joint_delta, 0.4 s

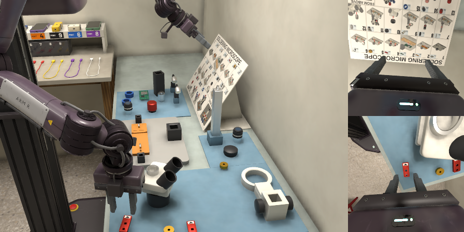R joints -32 1 33 101 -48 -66 122, 210 -374 65, 0 0 -100, 97 -26 0, 40. L joints -67 134 16 112 3 -40 130, 546 286 284, 74 0 -67, -1 100 0, 110. Torso joints 887. Base. Camera 269 -968 655, 10 86 -49, 99 -12 -1

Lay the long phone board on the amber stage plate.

R496511483485527516491500 B500500500
